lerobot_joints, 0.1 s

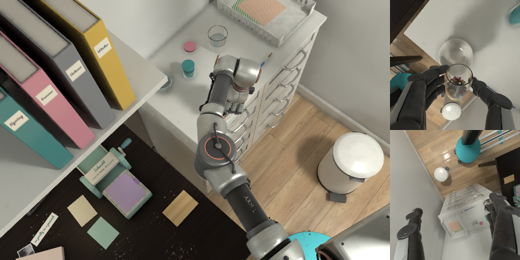R joints -12 147 40 81 -35 108 118, 407 -263 623, 0 0 -100, 0 100 0, 126, tips 0 -75 145, 23 74 147, 0 74 147, -23 74 147. L joints 88 7 -104 50 -94 77 12, 697 73 92, 15 13 -98, 84 -54 5, 41, tips 0 36 145, 23 -19 147, 0 -23 147, -23 -24 146. Torso joints 759. Base. Camera 159 429 1293, 38 -14 -91, -47 -88 -6
{"right_j1.pos": -12.0, "right_j2.pos": 146.7, "right_j3.pos": 40.5, "right_j4.pos": 81.1, "right_j5.pos": -34.9, "right_j6.pos": 108.4, "right_j7.pos": 118.4, "right_grip.pos": 100, "right_thumb_x.pos": 0.0, "right_thumb_y.pos": -75.3, "right_thumb_z.pos": 145.1, "right_index_x.pos": 23.0, "right_index_y.pos": 73.7, "right_index_z.pos": 146.7, "right_middle_x.pos": 0.0, "right_middle_y.pos": 73.7, "right_middle_z.pos": 146.7, "right_ring_x.pos": -23.0, "right_ring_y.pos": 73.7, "right_ring_z.pos": 146.7, "left_j1.pos": 88.1, "left_j2.pos": 7.5, "left_j3.pos": -103.5, "left_j4.pos": 49.7, "left_j5.pos": -94.2, "left_j6.pos": 77.2, "left_j7.pos": 11.8, "left_grip.pos": 33, "left_thumb_x.pos": 0.0, "left_thumb_y.pos": 35.7, "left_thumb_z.pos": 144.8, "left_index_x.pos": 23.0, "left_index_y.pos": -19.3, "left_index_z.pos": 146.8, "left_middle_x.pos": 0.0, "left_middle_y.pos": -23.4, "left_middle_z.pos": 146.5, "left_ring_x.pos": -23.0, "left_ring_y.pos": -24.4, "left_ring_z.pos": 146.3, "t1.pos": 759.5, "forward.pos": 0.0, "left.pos": 0.0, "turn_left.pos": 0.0}

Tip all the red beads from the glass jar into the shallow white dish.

{"right_j1.pos": -11.9, "right_j2.pos": 146.6, "right_j3.pos": 40.5, "right_j4.pos": 81.1, "right_j5.pos": -34.9, "right_j6.pos": 108.4, "right_j7.pos": 118.4, "right_grip.pos": 100, "right_thumb_x.pos": 0.0, "right_thumb_y.pos": -75.3, "right_thumb_z.pos": 145.1, "right_index_x.pos": 23.0, "right_index_y.pos": 73.6, "right_index_z.pos": 146.8, "right_middle_x.pos": 0.0, "right_middle_y.pos": 73.6, "right_middle_z.pos": 146.8, "right_ring_x.pos": -23.0, "right_ring_y.pos": 73.6, "right_ring_z.pos": 146.8, "left_j1.pos": 88.1, "left_j2.pos": 7.5, "left_j3.pos": -103.5, "left_j4.pos": 49.6, "left_j5.pos": -94.2, "left_j6.pos": 77.2, "left_j7.pos": 11.7, "left_grip.pos": 21, "left_thumb_x.pos": 0.0, "left_thumb_y.pos": 22.5, "left_thumb_z.pos": 142.2, "left_index_x.pos": 23.0, "left_index_y.pos": -13.0, "left_index_z.pos": 144.9, "left_middle_x.pos": 0.0, "left_middle_y.pos": -15.5, "left_middle_z.pos": 144.7, "left_ring_x.pos": -23.0, "left_ring_y.pos": -18.3, "left_ring_z.pos": 144.5, "t1.pos": 759.5, "forward.pos": -0.1, "left.pos": 0.1, "turn_left.pos": 0.0}
